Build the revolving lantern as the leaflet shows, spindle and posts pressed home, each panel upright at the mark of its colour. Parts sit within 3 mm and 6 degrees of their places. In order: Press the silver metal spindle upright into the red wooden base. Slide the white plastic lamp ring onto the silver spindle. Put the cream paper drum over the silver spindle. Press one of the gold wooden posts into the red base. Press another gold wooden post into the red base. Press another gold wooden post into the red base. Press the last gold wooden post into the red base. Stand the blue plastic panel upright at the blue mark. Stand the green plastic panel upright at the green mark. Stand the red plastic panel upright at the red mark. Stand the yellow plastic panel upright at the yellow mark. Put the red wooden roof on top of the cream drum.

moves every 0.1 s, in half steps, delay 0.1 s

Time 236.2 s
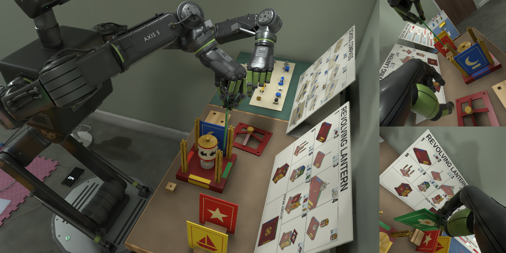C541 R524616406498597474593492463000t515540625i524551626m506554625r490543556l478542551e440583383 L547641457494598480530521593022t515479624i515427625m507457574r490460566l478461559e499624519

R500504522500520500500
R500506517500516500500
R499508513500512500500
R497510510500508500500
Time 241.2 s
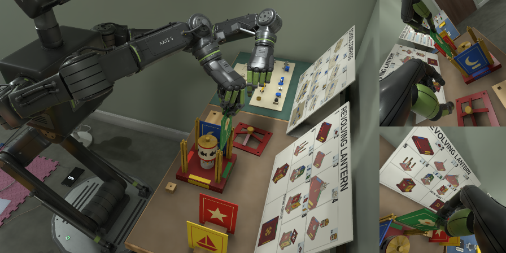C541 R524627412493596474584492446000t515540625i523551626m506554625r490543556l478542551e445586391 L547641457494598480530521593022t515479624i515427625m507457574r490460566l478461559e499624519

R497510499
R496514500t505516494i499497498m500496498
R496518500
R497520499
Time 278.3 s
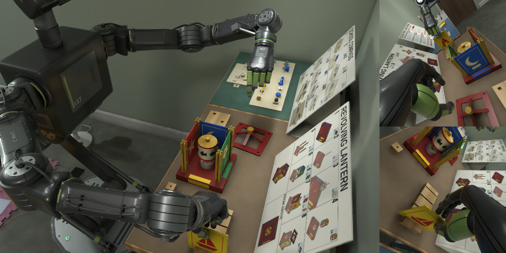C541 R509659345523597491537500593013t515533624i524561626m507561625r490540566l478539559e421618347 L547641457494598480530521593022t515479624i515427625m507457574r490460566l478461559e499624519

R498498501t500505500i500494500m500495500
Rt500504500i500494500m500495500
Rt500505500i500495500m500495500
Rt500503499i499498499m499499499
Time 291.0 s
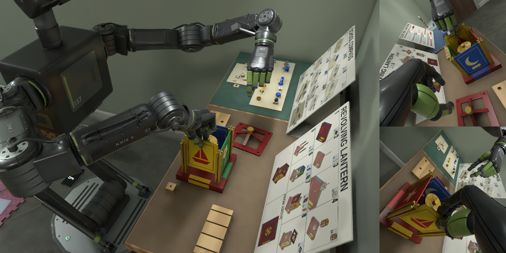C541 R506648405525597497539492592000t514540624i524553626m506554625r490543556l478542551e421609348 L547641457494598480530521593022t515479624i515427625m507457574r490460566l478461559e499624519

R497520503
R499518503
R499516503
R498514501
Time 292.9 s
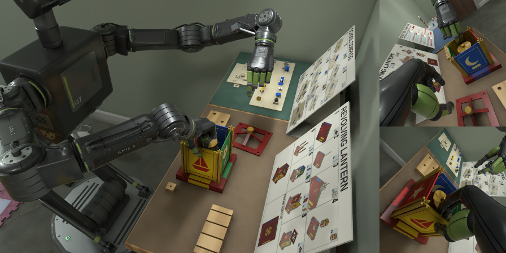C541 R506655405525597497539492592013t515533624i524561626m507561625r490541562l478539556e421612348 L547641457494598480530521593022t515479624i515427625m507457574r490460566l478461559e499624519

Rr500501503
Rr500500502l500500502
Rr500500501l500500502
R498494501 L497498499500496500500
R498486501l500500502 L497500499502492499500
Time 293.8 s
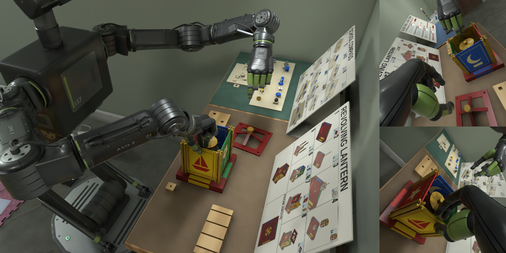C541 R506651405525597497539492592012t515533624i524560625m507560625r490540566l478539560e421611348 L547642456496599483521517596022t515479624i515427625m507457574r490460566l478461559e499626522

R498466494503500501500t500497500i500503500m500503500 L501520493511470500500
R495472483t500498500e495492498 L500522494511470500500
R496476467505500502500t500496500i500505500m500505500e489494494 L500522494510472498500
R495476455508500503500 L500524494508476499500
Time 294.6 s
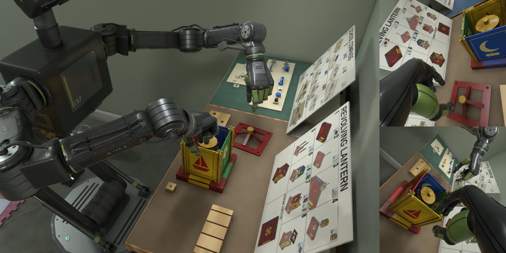C541 R506641393523597503539488591026t515526624i524568625m507567625r490540566l478539560e418609346 L549653454499600497483503598022t515479624i515427625m507457574r490460566l478461559e498631529

R497496456505500502500t500497500i500503500m500504500 L500530496504490499500
R497494456505500502500 L500530496503492501500
R497496456505500502500t500497500i500503500m500503500 L500530496t500496500i500502500
R496496458505500502500e500502500 L499530496t500492499i500506499m500500498r500500498l501500499
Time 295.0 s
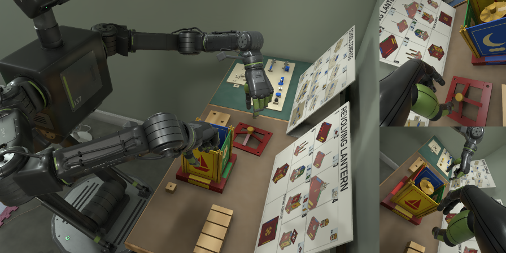C541 R505640383521598508540484590033t515523624i524571625m507571625r490540566l478539560e416612345 L550660453500600500475500597022t515479624i515427625m507457574r490460566l478461559e497634529

R496496458505500502500t500497500i500503500m500502500 L499532496t500499500i500501500m499500501r501500500l501500500
R496494457505500502500 L499534498t500502500i500499500r500500501
R497496460505500502500t500498500i500502500m500502500 L500532500r500500501l500500501
R497498467 L500528500
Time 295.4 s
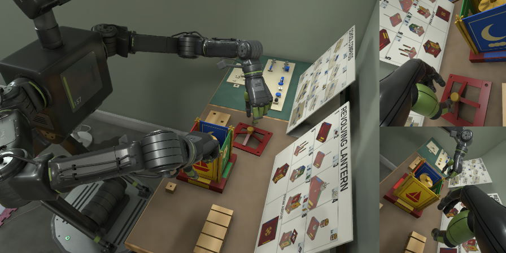C541 R505639374519597512540481590038t515520624i524574625m507573625r490540566l478539560e416613345 L550667452500600500475500597018t515476624i515430625m506457574r491460566l479461559e497638529

R498498473503500501500t501499500 L500522500
R496496480 L498516501
R497496486 L498508501
R498498494500500500500t500499500 L498502501
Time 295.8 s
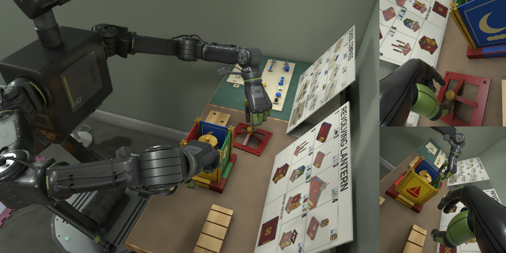C541 R504639368518597514540479589041t515519624i524575626m507575625r490540566l478539560e417613345 L550673452500600500475500597020t515478624i516429625m506457575r490460566l479461560e496641529

hold
R499498503
hold
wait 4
L497504499t500497500i500501500m500500499
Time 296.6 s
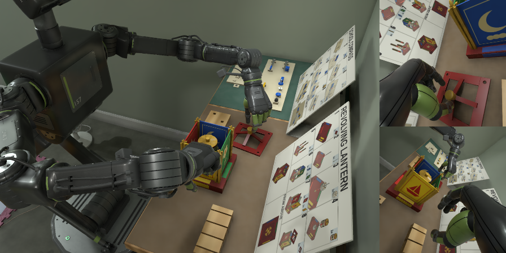C541 R504639367518597514540479589041t515519624i524575626m507575625r490540566l478539560e417613345 L550673452500600500475500597020t515478624i516429625m506457575r490460566l479461560e496641529

L499510498t500492499i500505499m500500498r500500498l500500499
L500514500t500498500i500501500m501500500r500500499l501500500
L501514502t500495499i500505499m500500499r500500499l500500499e497500503
L499512503t500504501i499499501m500500501r500500501l500500501
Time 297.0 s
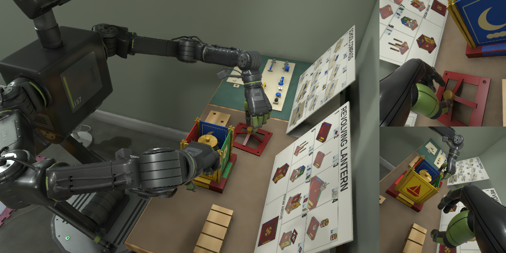C541 R504639367518597514540479589041t515519624i524575626m507575625r490540566l478539560e417613345 L550675452500600500475500597014t515473624i516431625m506457573r490460565l479461559e496642529

L499510503
L498512501
L500512500
hold
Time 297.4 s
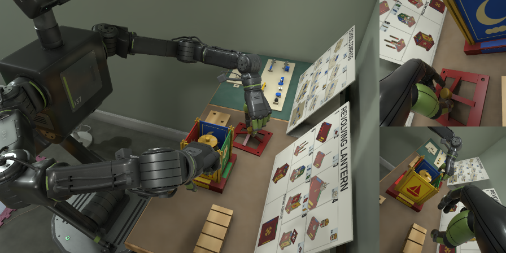C541 R504639367518597514540479589041t515519624i524575626m507575625r490540566l478539560e417613345 L550679452500600500475500597018t515476625i515430626m506457574r490460566l479461560e496642529

hold
L499498503
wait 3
Lt500493500i500506500
hold
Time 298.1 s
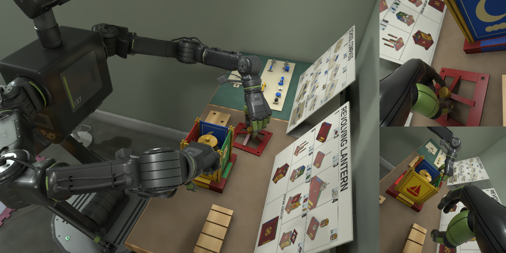C541 R504639367518597514541479589041t515519624i524575626m507575625r490540566l478539560e417613345 L551680452500600500475500597018t515476625i515430626m506457574r490460566l479461560e496643529

Lt500493500i500506500
Lt500494500i501506500
Lt500494500i501506500
Lt500494500i501506500
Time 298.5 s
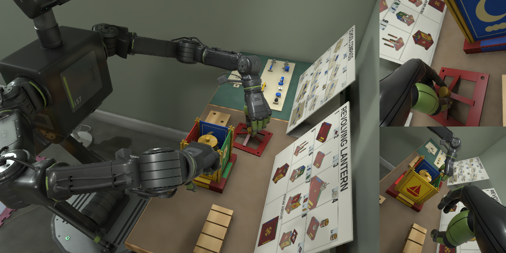C541 R504639367518597514541479589041t515519624i524575626m507575625r490540566l478539560e417613345 L551680452500600500475500597006t515468625i516438626m506457574r490460566l479461560e496643529

Lt500498499i500502499
Lt500494498i500506498m500500499r500500499l500500499
Lt501489496i501510496m500500497r500500497l501500497
Lt501488496i502511496
Li502511497m500500497r500500497
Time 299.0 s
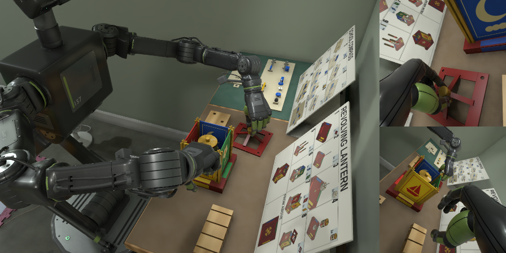C541 R504639367518597514541479589041t515519624i524575626m507575625r490540566l478539560e417613345 L551680452500600500475500597003t515466625i515439626m506456573r490460565l479461559e496643529

Lm500500497r500500497l501500497
Lm500500497
Lm500500497r500500497
Lm500500497r500500497l500500498
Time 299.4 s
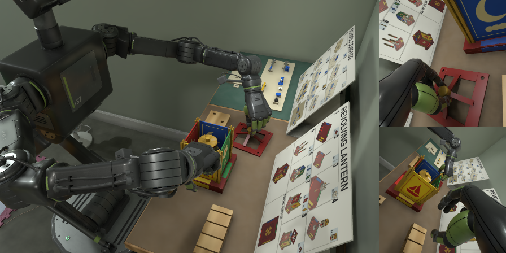C541 R504639367518597514540479589041t515519624i524575626m507575625r490540566l478539560e417613345 L551680452500600500475500597003t515466624i516440626m506456569r490460561l479461555e496643529

L498496501
L498494501m500500497r500499497l500500498
L497492499
L497492499m500500497l500499499
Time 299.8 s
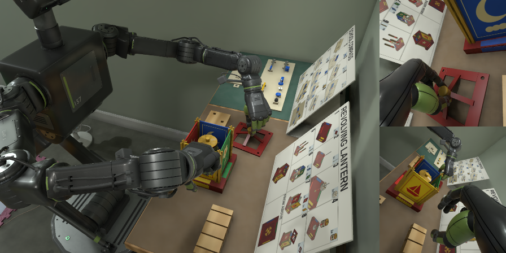C541 R504639367518597514541479589041t515519624i524575626m507575625r490540566l478539560e417613345 L551679452500600500475500597003t515466624i516440626m506456566r491460558l479461553e496643529

L497488499
L498482501t501490497m500499498r499499499l500499499
L498478501
L498478501
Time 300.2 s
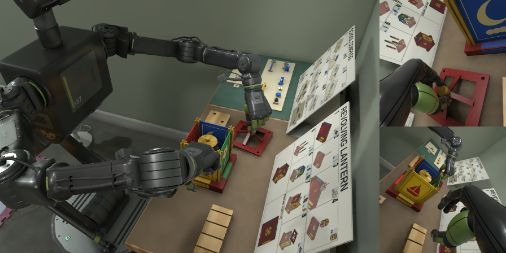C541 R504639367518597514541479589041t515519624i524575626m507575625r490540566l478539560e417613345 L551677452500600500475500597003t515466624i516440626m506456563r490459557l479460552e496642529

L498478501r500498499l500499499
L498478501
L496482501
L496490501
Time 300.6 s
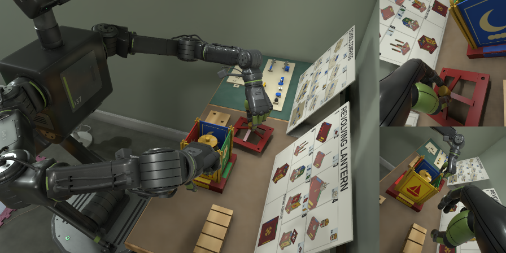C541 R504639367518597514541479589041t515519624i524575626m507575625r490540566l478539560e417613345 L551673452500600500475500597003t515466624i516440626m506455563r490457556l478459551e496640529

hold
hold
hold
L498492501
L498484501499498498500
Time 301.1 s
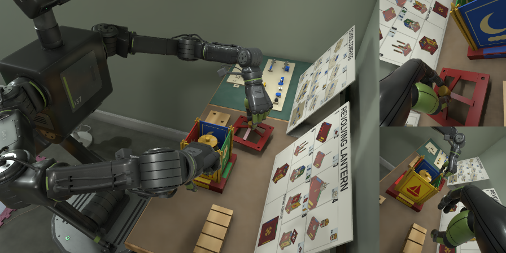C541 R504639367518597514541479589041t515519624i524575626m507575625r490540566l478539560e417613345 L550672452500600500475500597003t515466624i516440626m506455563r490457556l478458551e496640529

L496476501497498499500
L497470503497498499500
L496464501497498499500
L496460500496496500500
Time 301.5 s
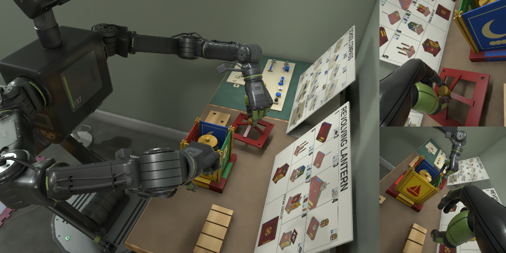C541 R504639367518597514541479589041t515519624i524575626m507575625r490540566l478539560e417613345 L550668452500600499474501596003t515466624i516440626m506455563r490457556l478458551e497638530

L496456501496496500500
L497456503
L497458503497498499500
L496458501497496499500
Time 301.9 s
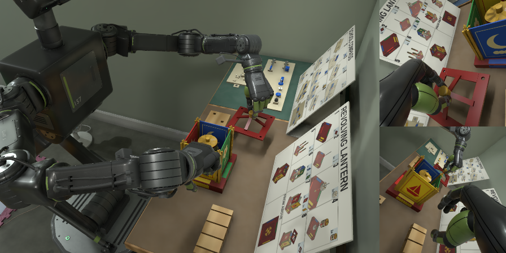C541 R504639367518597514541479589041t515519624i524575626m507575625r490540566l478539560e417613345 L550660452501600496471504596003t515466624i516440626m506455563r490457556l478458551e497635530

L494460502
L493460503500498500500
L489458500498498501500
L489456500500498500500
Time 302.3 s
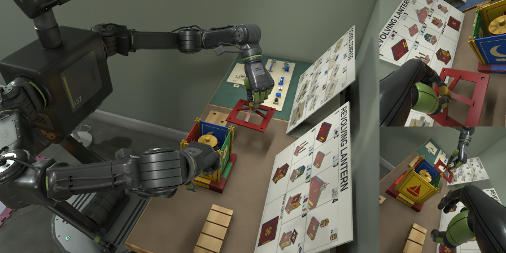C541 R504639367518597514541479589041t515519624i524575626m507575625r490540566l478539560e417613345 L549651452501600495469505595003t515466624i516440626m506455563r490457556l478458551e497632530

L488454498500496500500
L487456494e501474497
L483458490500498500500
L480464487500498500500
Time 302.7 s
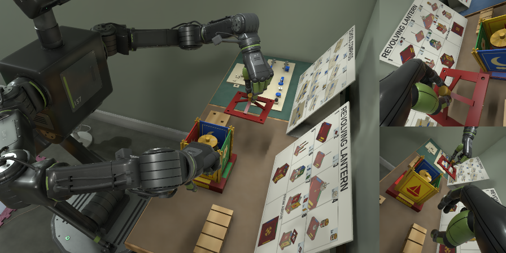C541 R504639367518597514541479589041t515519624i524575626m507575625r490540566l478539560e417613345 L547642451501600495467505594003t515466624i516440626m506455563r490457556l478458551e498627530

L476472484500498500500
L477478485
L476486484500498500500
L475490480
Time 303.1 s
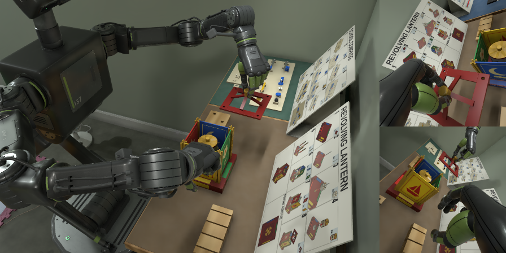C541 R504639367518597514541479589041t515519624i524575626m507575625r490540566l478539560e417613345 L543636448501600495466505594003t515466624i516440626m506455563r490457556l478458551e498624529

L473490474500498500500
L472488472500498500500
L471490471
L468492469500498500500
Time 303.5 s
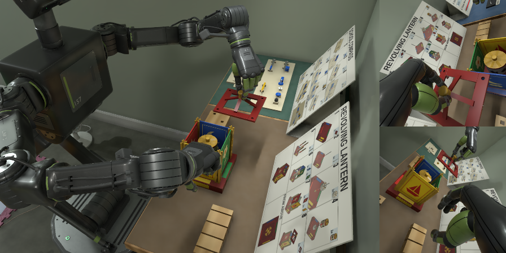C541 R504639367518597514541479589041t515519624i524575626m507575625r490540566l478539560e417613345 L537634442501600495465505593003t515466624i516440626m506455563r490457556l478458551e499623526

L468494469
L467494470499498498500
L468496469
L469496471498498501500t502491497i501511496
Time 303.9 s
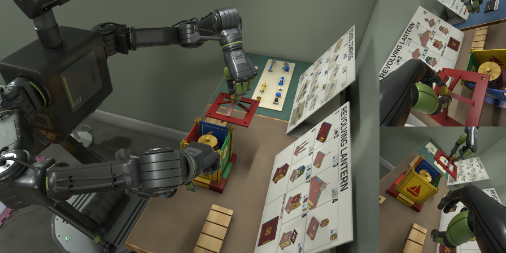C541 R504639367518597514541479589041t515519624i524575626m507575625r490540566l478539560e417613345 L531633435502600495463505593003t515466624i516440626m506455563r490457556l478458551e499623523

L467498472
L466500473
L467500472500498500500
L469500471
